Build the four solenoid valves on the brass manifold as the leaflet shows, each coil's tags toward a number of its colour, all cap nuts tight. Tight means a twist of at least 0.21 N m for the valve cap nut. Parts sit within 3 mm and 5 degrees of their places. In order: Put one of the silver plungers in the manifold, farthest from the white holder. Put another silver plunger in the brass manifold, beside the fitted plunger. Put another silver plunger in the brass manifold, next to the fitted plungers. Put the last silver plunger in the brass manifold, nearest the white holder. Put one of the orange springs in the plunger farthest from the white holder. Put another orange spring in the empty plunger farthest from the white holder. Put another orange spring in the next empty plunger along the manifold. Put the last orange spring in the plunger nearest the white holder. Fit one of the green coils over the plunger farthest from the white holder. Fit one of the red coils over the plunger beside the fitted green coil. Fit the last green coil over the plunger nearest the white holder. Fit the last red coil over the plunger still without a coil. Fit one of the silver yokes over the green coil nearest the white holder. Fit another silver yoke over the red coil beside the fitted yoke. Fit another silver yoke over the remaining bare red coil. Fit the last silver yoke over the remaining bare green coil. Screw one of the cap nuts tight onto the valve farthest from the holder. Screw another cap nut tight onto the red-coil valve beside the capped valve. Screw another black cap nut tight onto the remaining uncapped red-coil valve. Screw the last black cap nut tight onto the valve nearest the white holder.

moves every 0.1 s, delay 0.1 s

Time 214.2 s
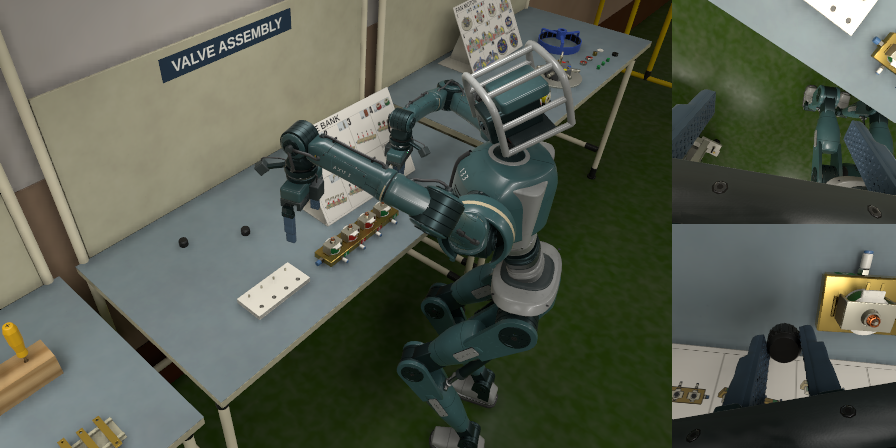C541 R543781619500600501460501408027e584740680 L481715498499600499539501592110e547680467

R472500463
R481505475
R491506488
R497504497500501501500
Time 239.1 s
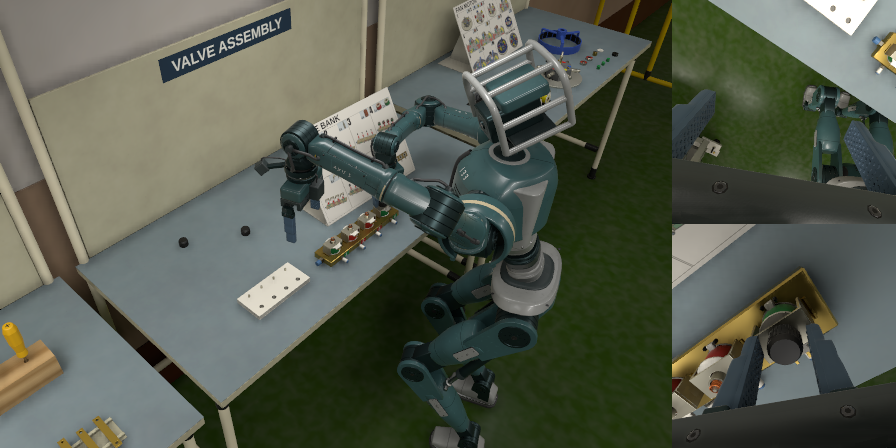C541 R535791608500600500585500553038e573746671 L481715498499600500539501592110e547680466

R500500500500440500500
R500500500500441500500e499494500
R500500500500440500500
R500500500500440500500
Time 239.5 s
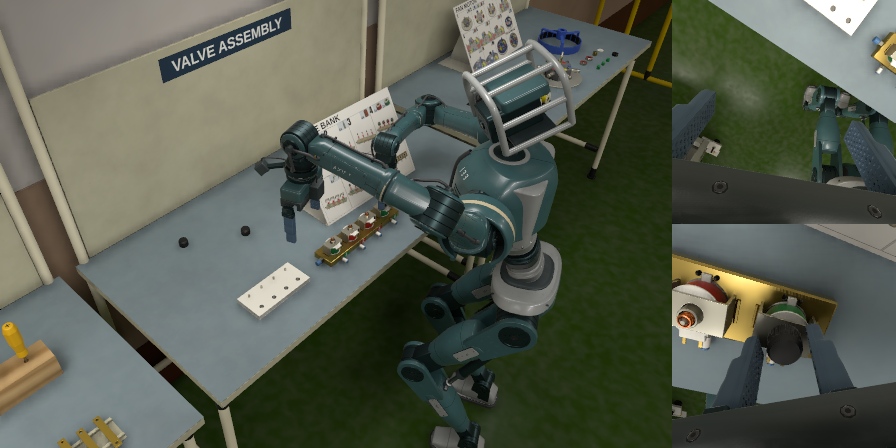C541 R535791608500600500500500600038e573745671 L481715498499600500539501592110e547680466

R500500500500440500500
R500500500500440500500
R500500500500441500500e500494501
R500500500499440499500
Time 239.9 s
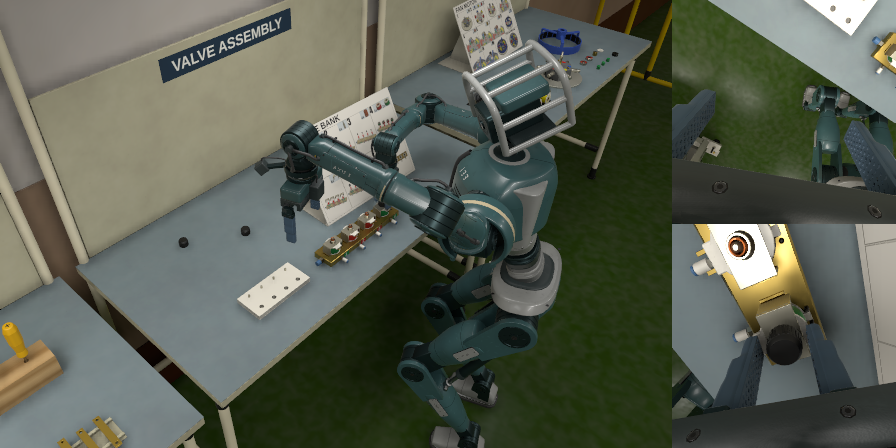C541 R535791608500600500429500571038e573744671 L481715498499600500539501592110e547680466

R500500500500440499500
R500500500500440500500
R500500500499441500500
R500500500499441500500e500496500
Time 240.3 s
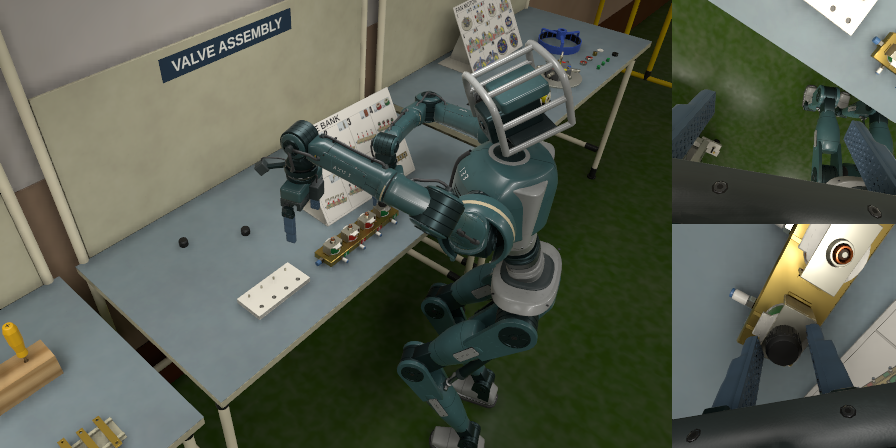C541 R535791607500600500401500489038e573743671 L481715498499600500539501592110e547680466

R500500500500440500500
R500500500500440500500
R500500500499440500500
R500500500499440500500
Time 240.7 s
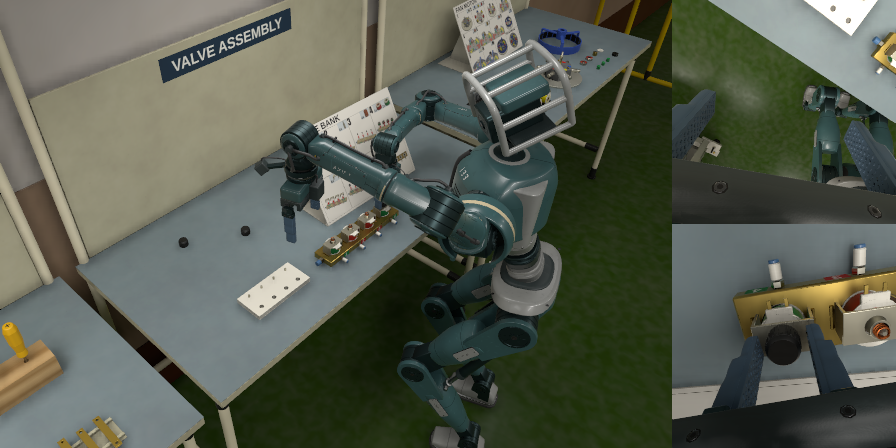C541 R535791607500600500447500415038e573742671 L481715498499600500539501592110e547680466

R500500500499440500500e500496500
R500500500500440500500
R500500501500441500500
R500500500499449500478
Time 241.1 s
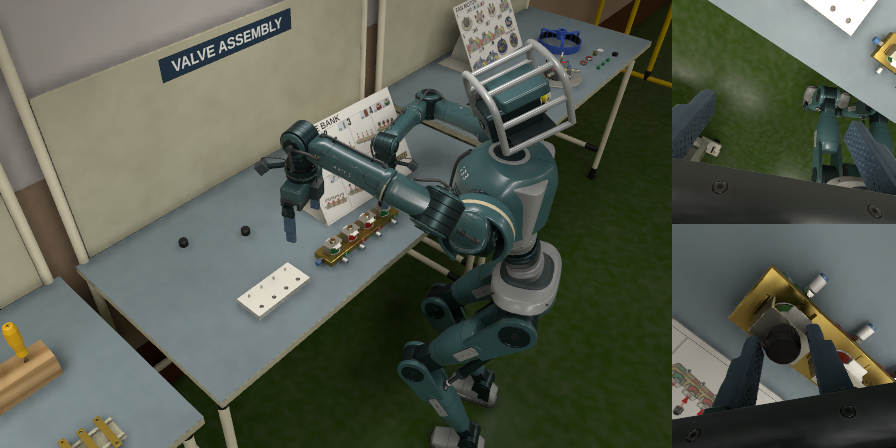C541 R535791607500600500544500410038e573741672 L481715498499600500539501592110e547680466

R500500500499490500500
R500500500500534500500e500500500
R500500500501556500500
R500500500501560500500
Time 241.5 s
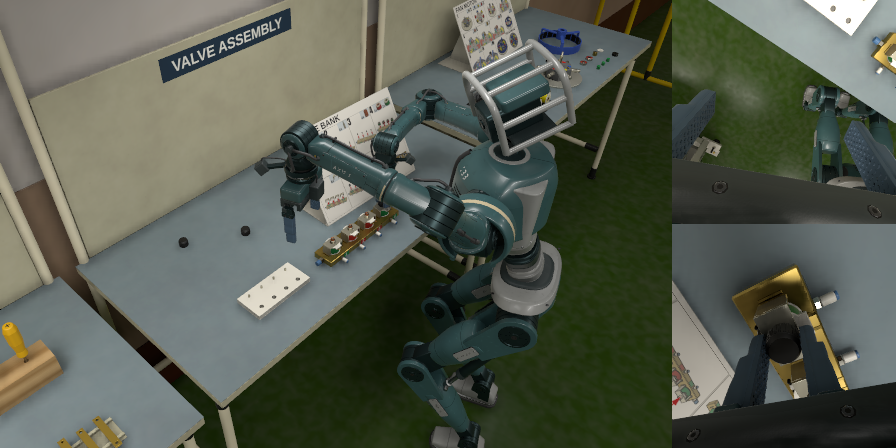C541 R535791608500600500539500408027e573741672 L481715498499600500539501592110e547680466

R500500500501560500500
R500500500501560500500e499499499
R500500500501560500500
R500500500501560500500
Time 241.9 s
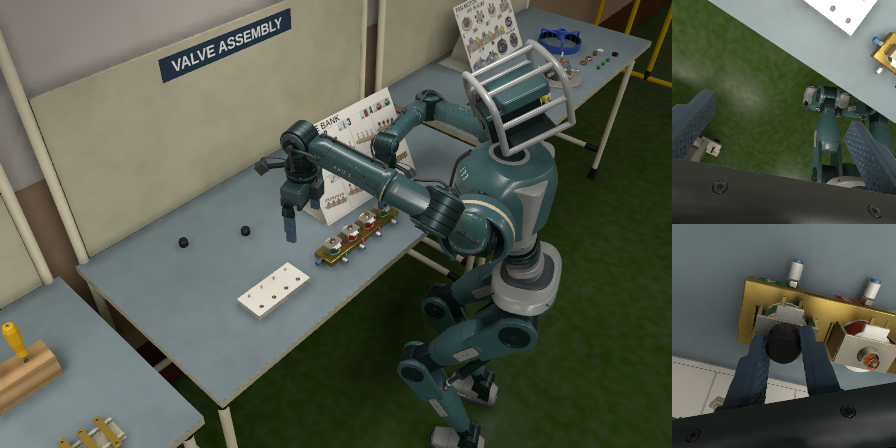C541 R535791608500600500452500412027e573742672 L481715498499600500539501592110e547680466

R500500499501560500500
R500500499501560500500
R500500499501560500500
R500500499500560500500e500500500
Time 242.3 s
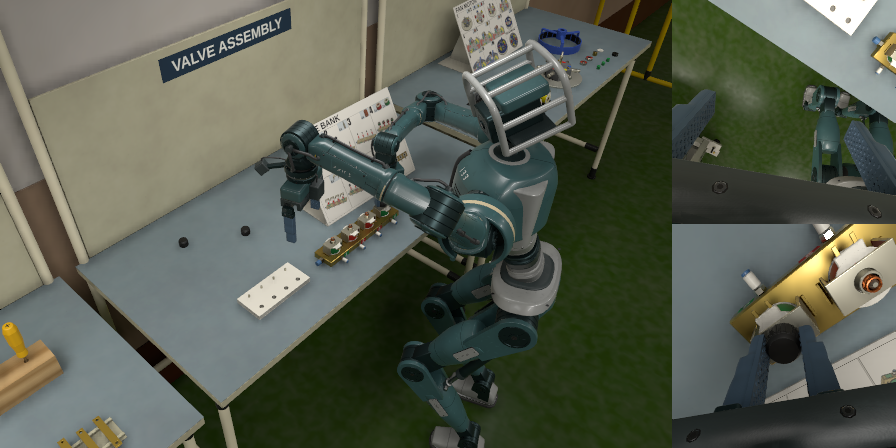C541 R535791608499600500401500483027e573743672 L481715498499600500539501592110e547680466

R500500499500560500500
R500500499500560500500
R499500499500559500500
R499500499500559500500
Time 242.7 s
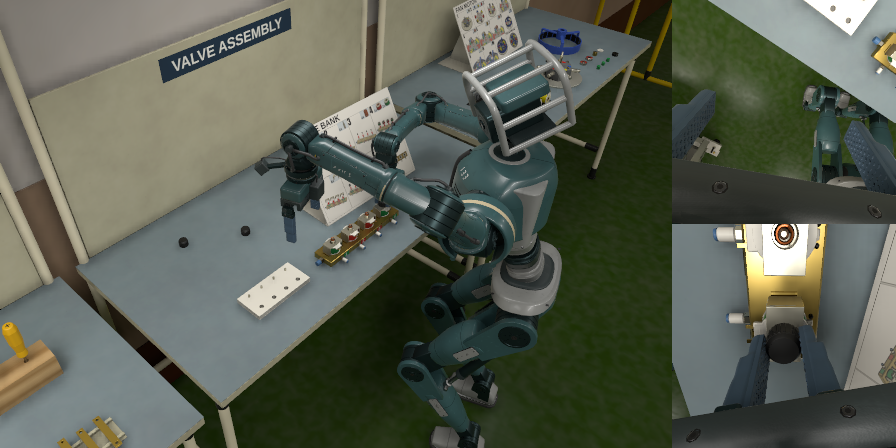C541 R535791608500600500425500566027e574744672 L481715498499600499539501592110e547680466

R499500499500560500500e499500499
R499500499500560500500
R499500499501561500500
R499500500500557500500
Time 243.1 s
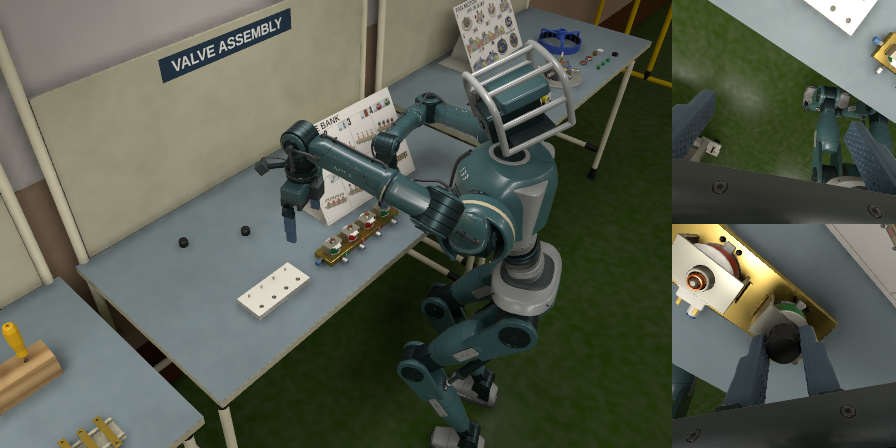C541 R535791608500600500504500600027e573745671 L481715498499600500539501592110e547680466

R500500500500536500500
hold
R500500499500503500500
hold
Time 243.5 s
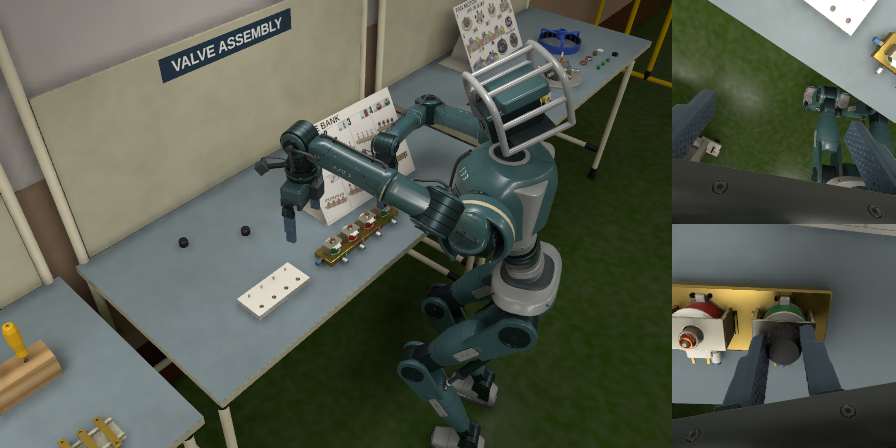C541 R535791608500600500545500589027e573746671 L481715498499600500539501592110e547680466

hold
R500500500500507500500
R500500500500513500500
R500500500500510500500
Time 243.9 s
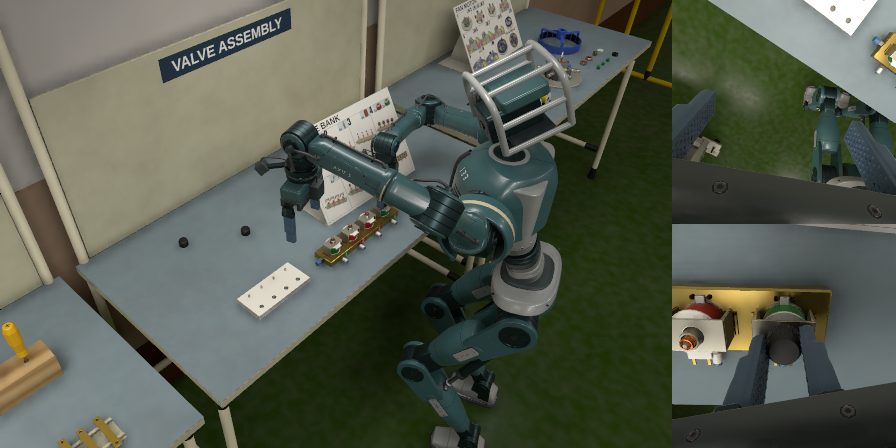C541 R535791608500600500551500586027e573746671 L481715498499600500539501592110e547680466

hold
hold
R500500500500523500500
R500500500500546500500
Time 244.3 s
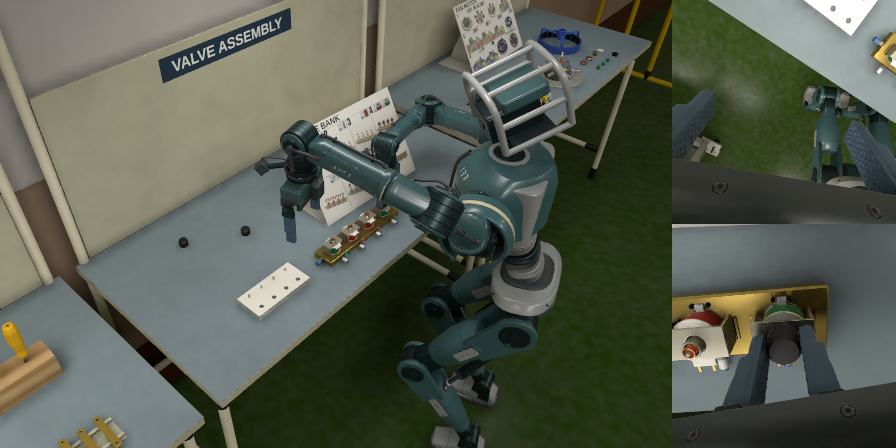C541 R535791608500600500556500583027e573746671 L481715498499600500539501592110e547680466

R500500500501555500500
R500500500501556500500e499500499
R500500499500555500500
R500500500500551500500
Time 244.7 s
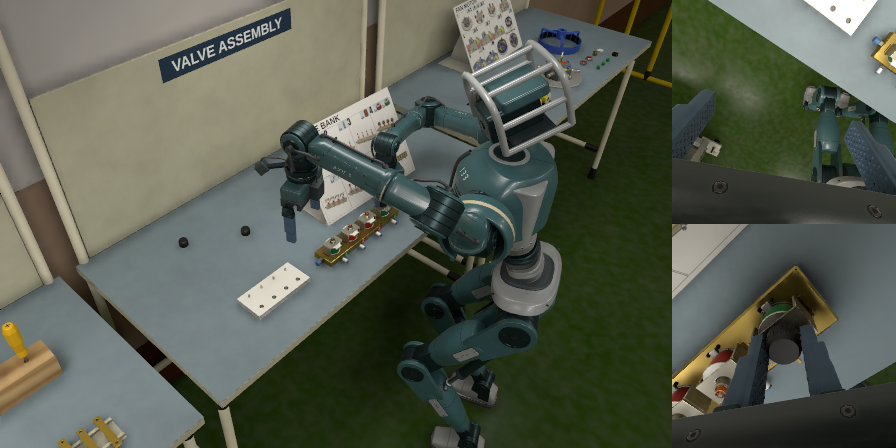C541 R535791608500600500599500514028e573747671 L481715498499600500539501592110e547680466

R499500500500533500500
R500500500500513500511
hold
hold
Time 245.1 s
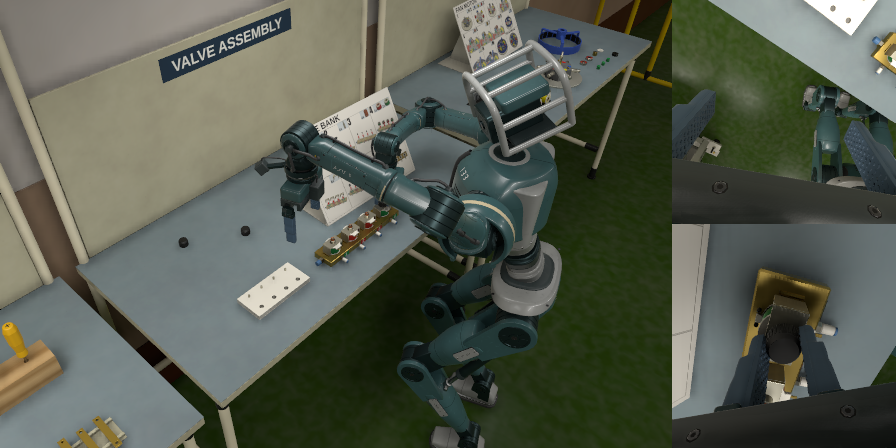C541 R535791608500600500597500475029e574748671 L481715498499600500539501592110e547680466

hold
R500498500
R500487500
R500477500e496480499
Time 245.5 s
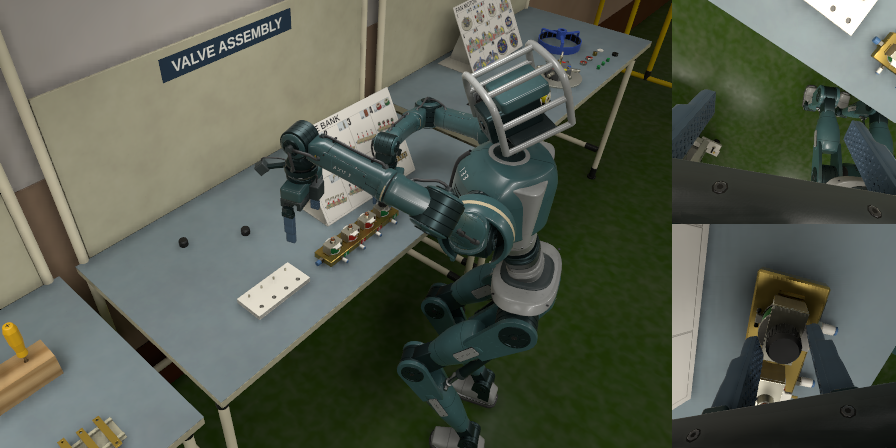C541 R535790608500600500597500474038e573747671 L481715498499600500539501592110e547680466

R500477500e498474502
R500482500e498480500
R500490500
hold
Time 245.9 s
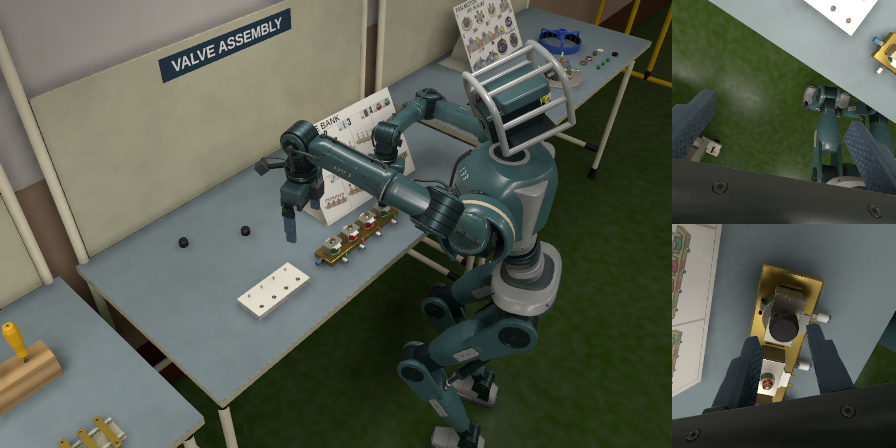C541 R535781608500600500597500474038e572739671 L481715498499600500539501592110e547681467

hold
hold
B499499505
B497495518
B495490536
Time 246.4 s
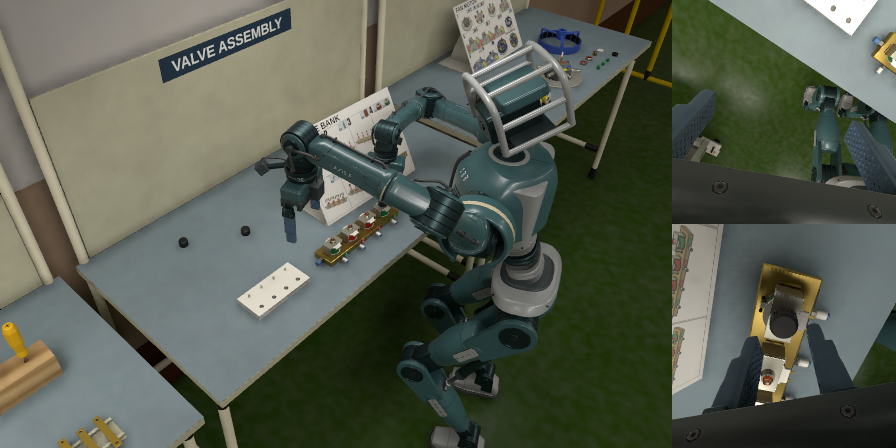C541 R534781607500600500597500476038e571739671 L482715497500600499538501593110e550681466

B493485551
B492483558
B493483556
B494486547
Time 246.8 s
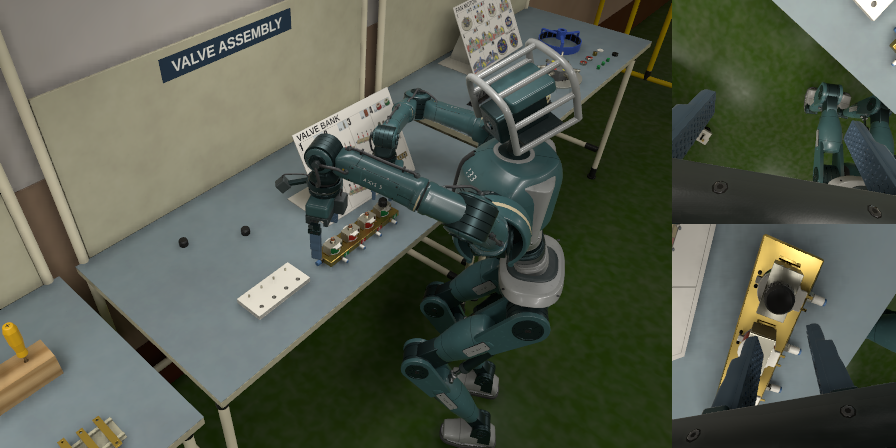C541 R533781599500600500600500491038e558739667 L498715482499600500523501597110e571681462

B496491532
B498496514
hold
hold
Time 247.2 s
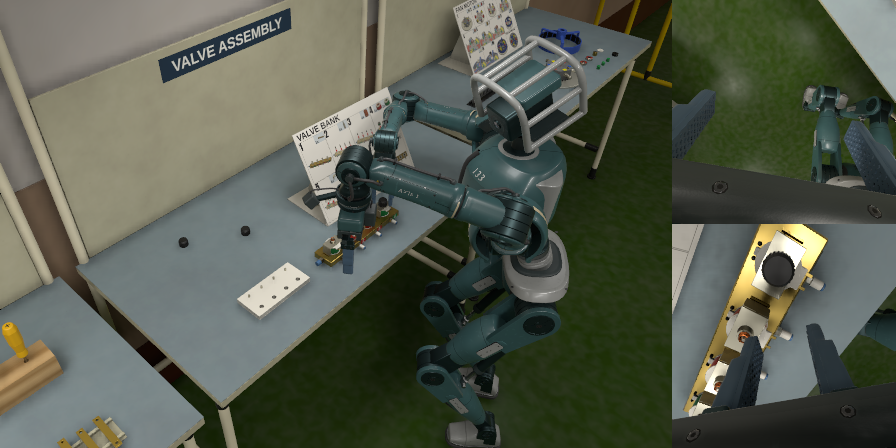C541 R533781595500600500600500499038e554739666 L508715476499600500515501599110e579681461

hold
hold
hold
hold
R505501508500494500506
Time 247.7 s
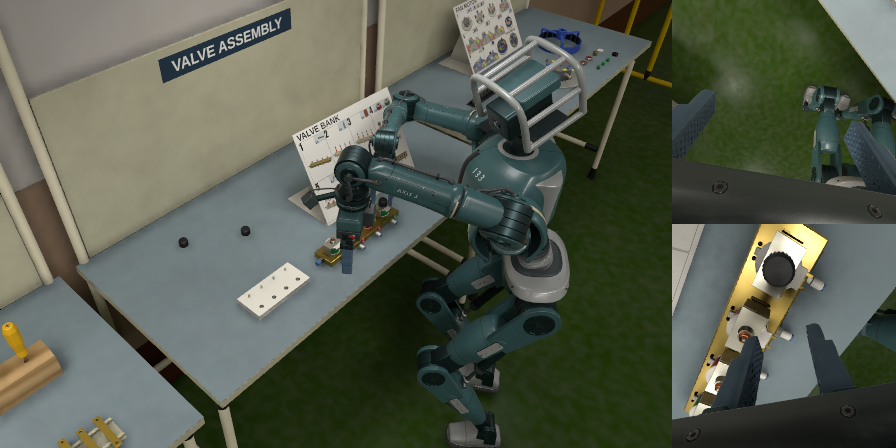C541 R533781595500600500600500498038e554739666 L507715476500600499516501599110e578681461

R510501518500487500500
R518502533500477500500
R526503546500468500500
R531504553500464499500
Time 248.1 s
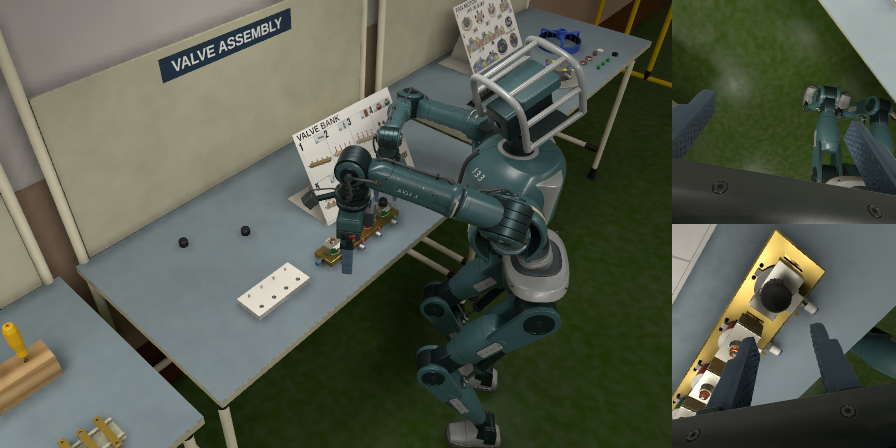C541 R539781605500600500597501524044e564741678 L507715476500600500516501599110e578681461

R532504555500463499500
R532504556500462500500
R532504556500462500500
R532505556500462499500
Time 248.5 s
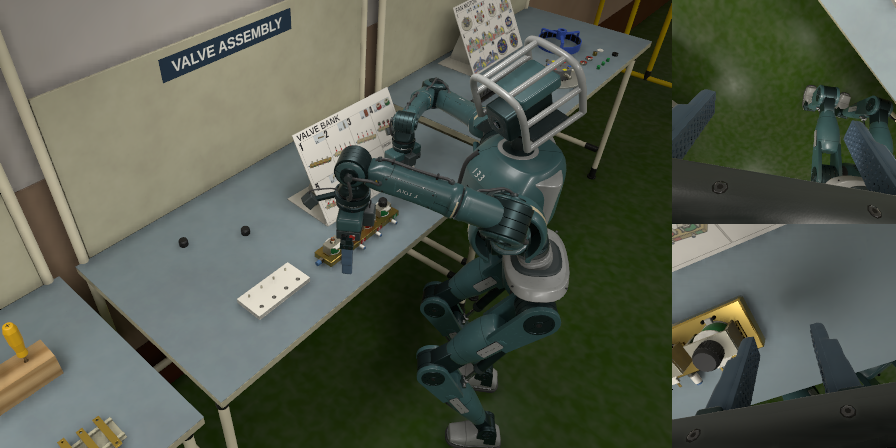C541 R551783626499600499574501567044e584741693 L507715476500600500516501599110e578681461

R532505555500463499500
R530504555500463500500
R528504555500463500500
R522504556500464500500
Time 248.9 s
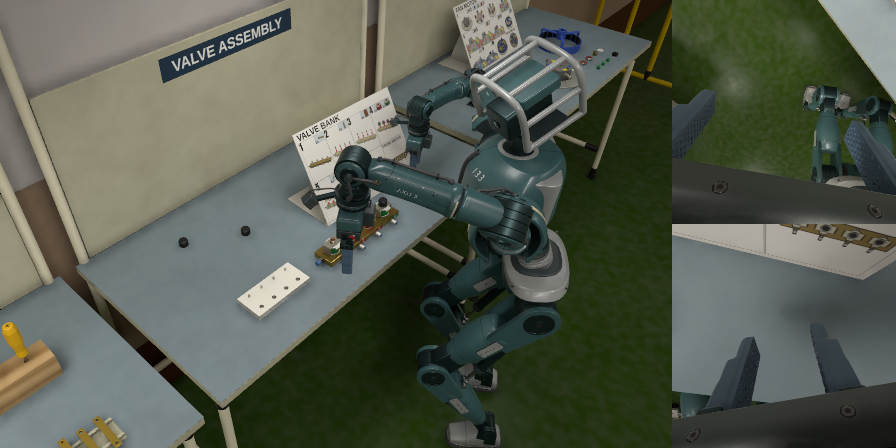C541 R566785653500600499520501598044e628735701 L507715476500600500516501599110e578681461

R515504558500464500500e552489489
R503504560501464500500e531496492
R492505561501464501500
R480505559500472500500
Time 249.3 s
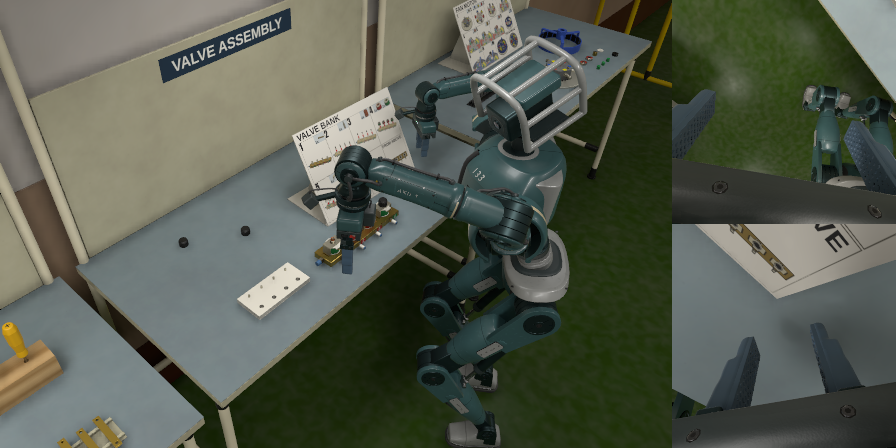C541 R571786676500600499474501597044e643732697 L507715476500600500516501599110e578681461

R470505556500481500500
R461505552501490500500
R456504549
R454504547
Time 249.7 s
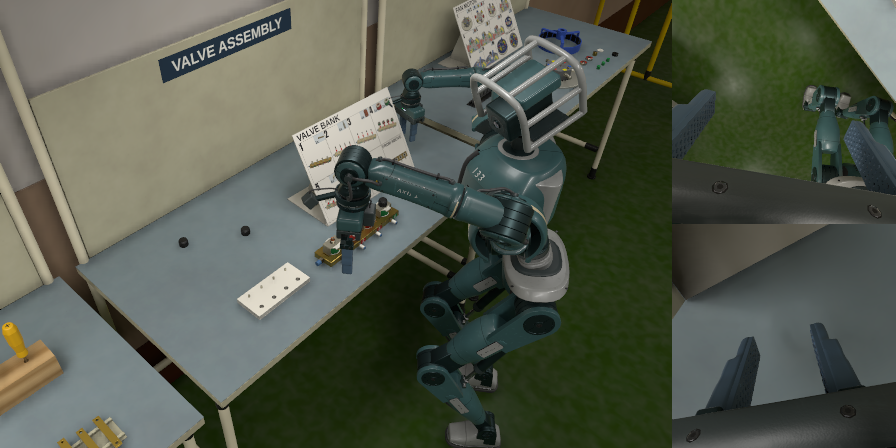C541 R558789703500600499446501584044e630735701 L507715476499600499516501599110e578680461

R453504546
R454505544
R456504542501500501500
R463506535
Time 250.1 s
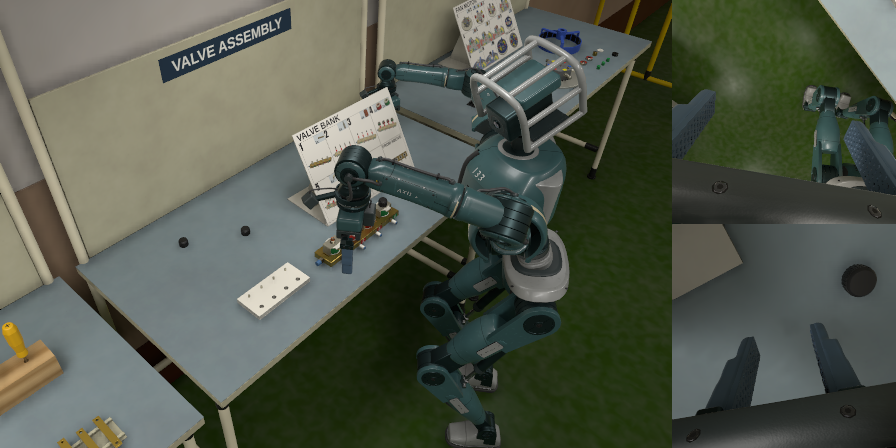C541 R542790721501600499446501584044e613739701 L507715476499600499516501599110e578680461

R472509525
R483508514
R491505504
R496503499
